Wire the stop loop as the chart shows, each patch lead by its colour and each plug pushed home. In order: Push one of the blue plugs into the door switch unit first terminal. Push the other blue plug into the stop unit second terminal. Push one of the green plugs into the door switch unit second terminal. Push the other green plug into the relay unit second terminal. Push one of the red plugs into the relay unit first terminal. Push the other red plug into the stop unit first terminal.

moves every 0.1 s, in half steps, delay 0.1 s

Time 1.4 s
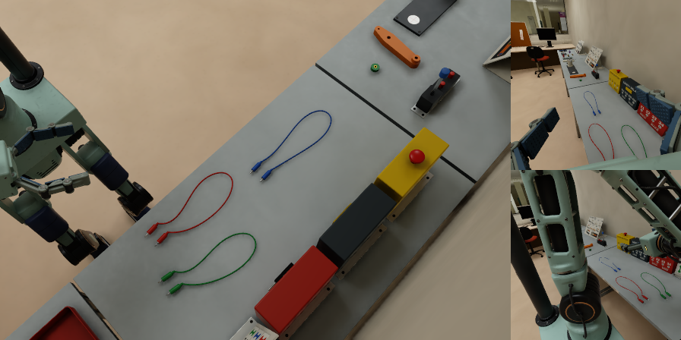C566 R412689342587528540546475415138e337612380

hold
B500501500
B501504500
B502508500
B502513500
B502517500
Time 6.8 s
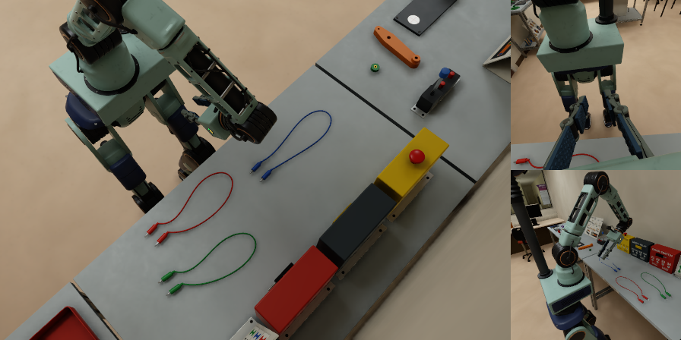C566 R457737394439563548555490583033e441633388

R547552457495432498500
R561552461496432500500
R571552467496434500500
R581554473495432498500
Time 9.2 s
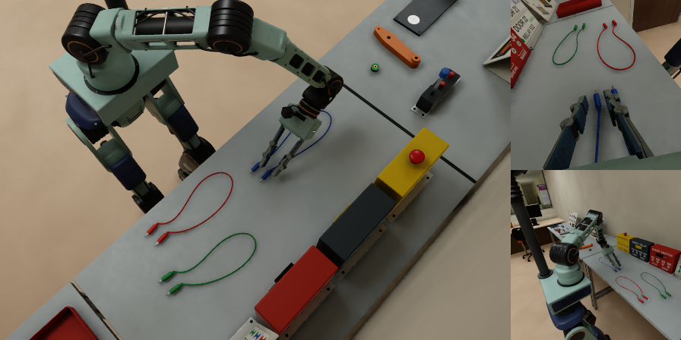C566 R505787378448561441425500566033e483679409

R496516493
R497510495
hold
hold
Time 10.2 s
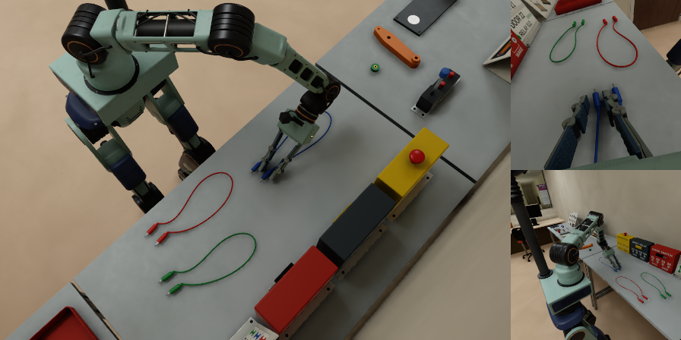C566 R504790377448561441425500566023e484681408

hold
hold
hold
hold
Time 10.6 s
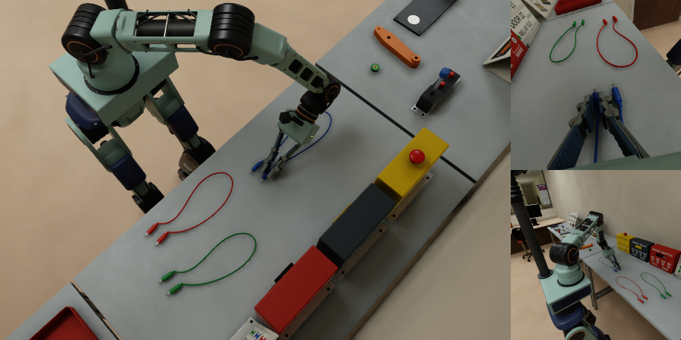C566 R504790377448561441425500566012e484681408

R499486498500498500500
R498470492500492500500
R498450480500482500500
R496438468500470500500
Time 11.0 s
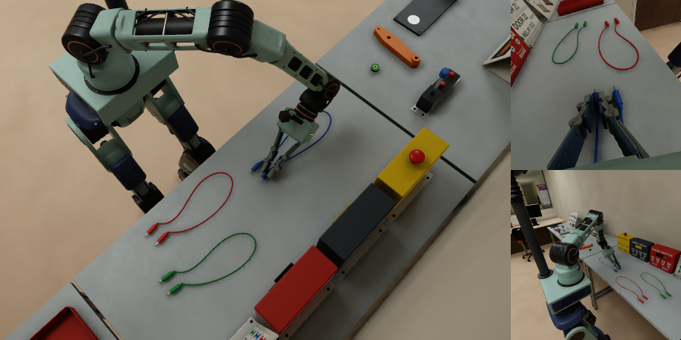C566 R504787377450561439423500564011e483678408

R494434453500454500500
R495440438498442501500
R496456431498438501500e447416488
R496472427501436502500
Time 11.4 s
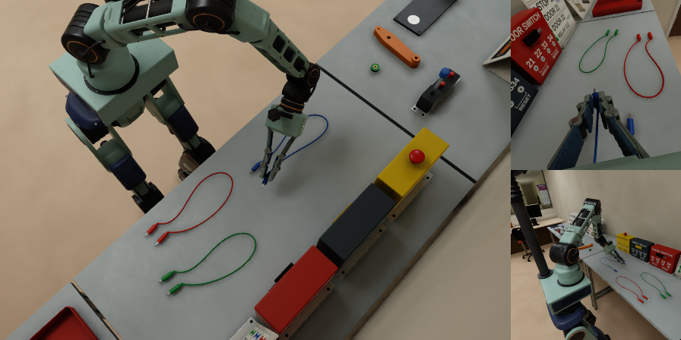C566 R503774367472561426406500535011e474658408

R498486423501434502500
R502492421500434500500
R505500424500436500500
R508508424500438500500e459484436
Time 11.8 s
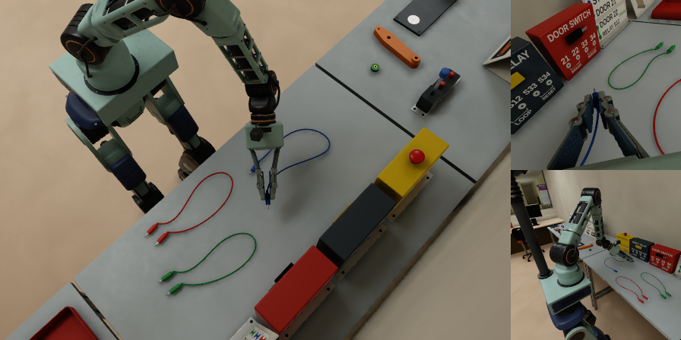C566 R503770350510561421401500487011e464645403

R513516421502440499500e450502399
R523522414502442499500e440514377
R524520425502454499500
R520518445500470500500e452524415
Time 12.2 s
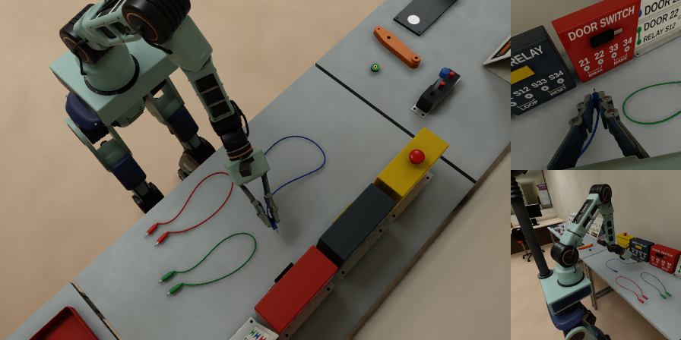C566 R505773333542562434416499446011e453645385

R519516464500482500500e432534399
R518516467501486497500e401550377
R521510463501486497500e387562380
R521504463500490496500e414556415
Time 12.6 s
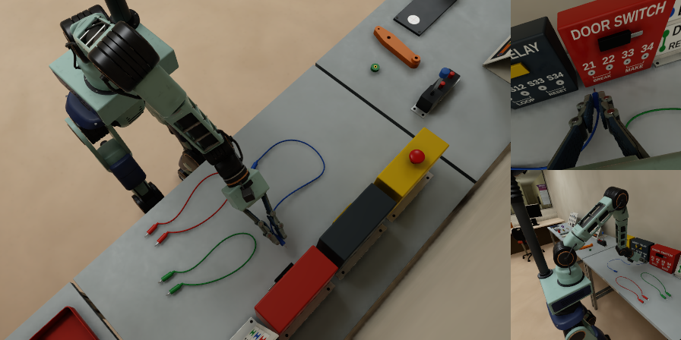C566 R509777324552563442427499432011e438652364

R519504469500494496500e450540452
R513506481e478524478
Re493510492
hold
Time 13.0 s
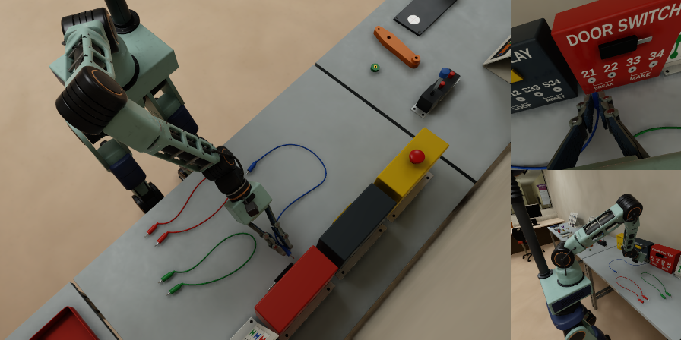C566 R512778318557562445430500428011e426660352

hold
hold
hold
R503498498
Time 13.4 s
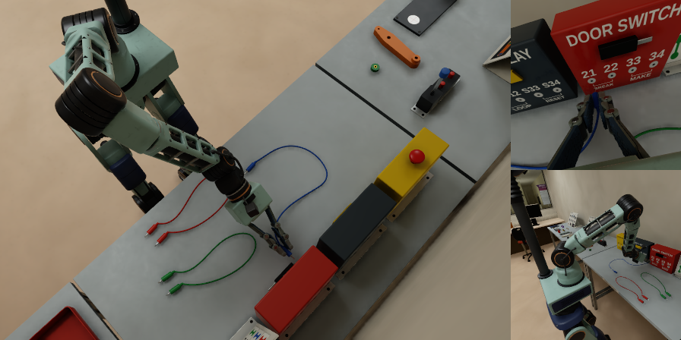C566 R512778318557562445430500428011e426661351

R513496490
R521496484498500501500
R524498482
R522498483
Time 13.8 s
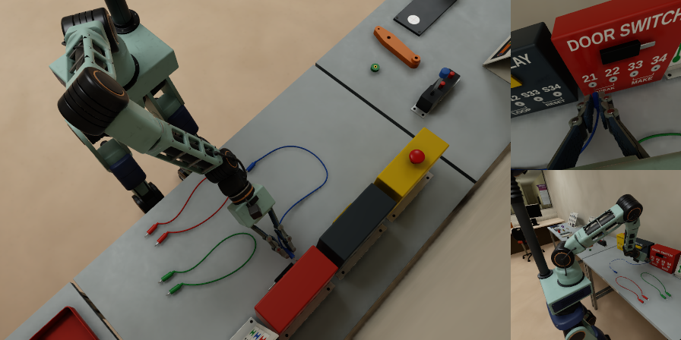C566 R515777316556561445430500428011e427661352

R518500483
R516500484
R515500485
R513498486
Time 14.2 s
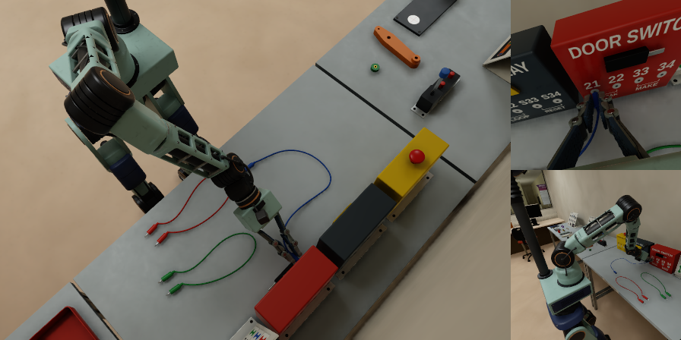C566 R518777313556562445430500428011e430661352

R513496486
R515496485
R511496487
R514494483
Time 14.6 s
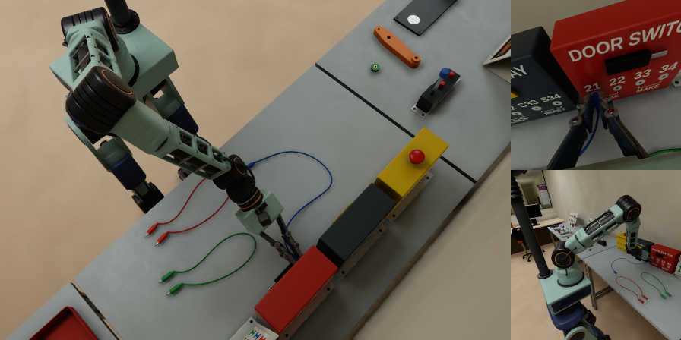C566 R519777312556563446430500428011e430661353

R515494482
hold
hold
hold
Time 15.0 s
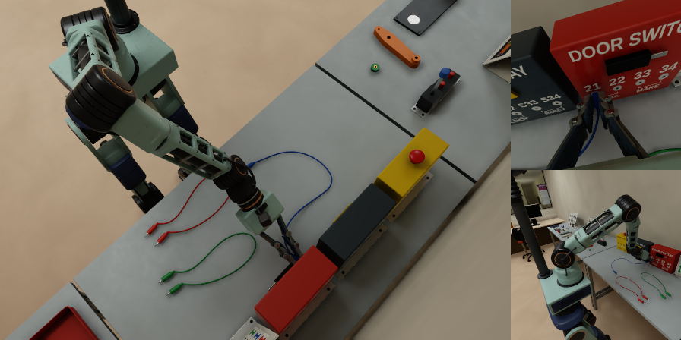C566 R519777312555563446430500428011e430661353

hold
R511498487
R505500493
R501500497
R498502501
hold
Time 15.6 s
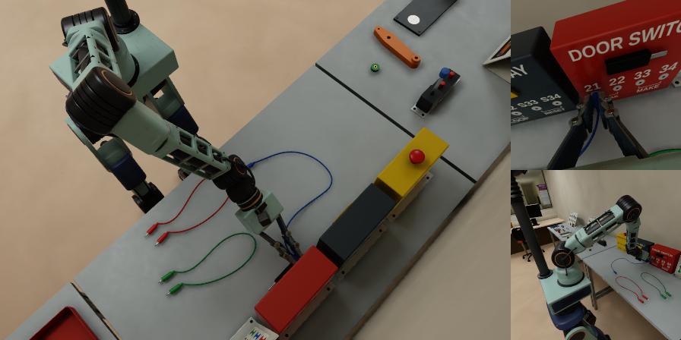C566 R519777312556562445430500428011e430662352

hold
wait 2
R497502499
R496504500
hold
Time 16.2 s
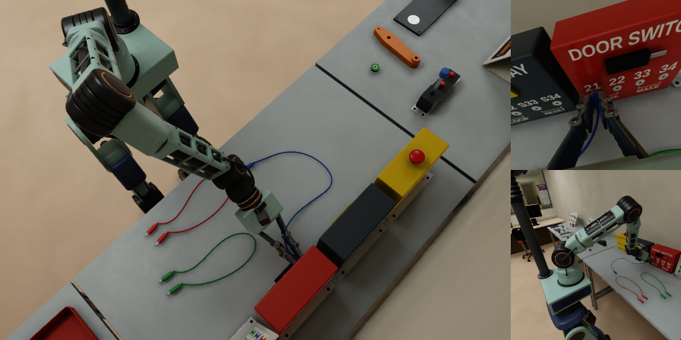C566 R519778312557561445430500428011e430662352

R496502500501502502500
hold
hold
R500500500500500500500
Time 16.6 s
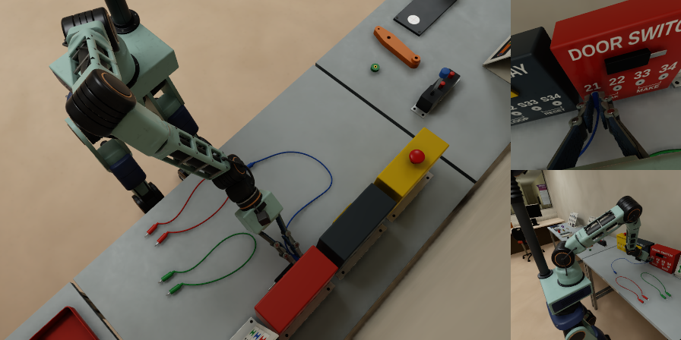C566 R519778312557561445430500428011e430662352

hold
hold
hold
R500500500500500500522
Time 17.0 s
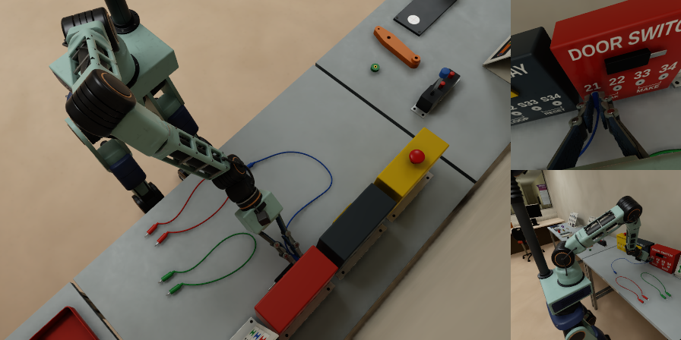C566 R519778312557561445430500428011e430662352

hold
hold
hold
hold
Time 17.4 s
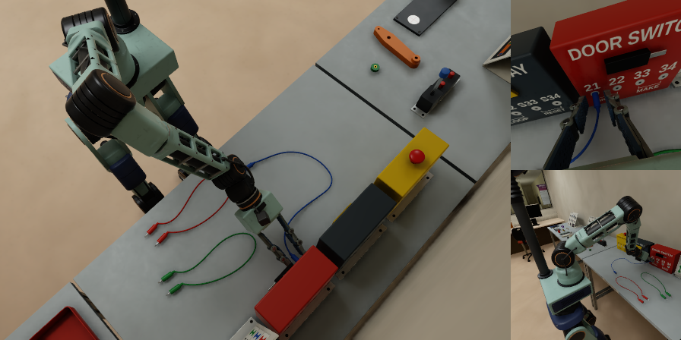C566 R519778312557561445430500428034e430662352

hold
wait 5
R502498499501502502500
hold
R501500502500500500500
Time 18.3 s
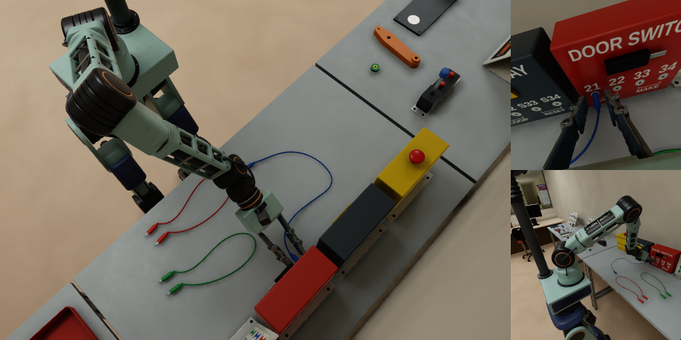C566 R519777312556561444430499429034e430662352

hold
hold
R495498503
R490494506499498498500
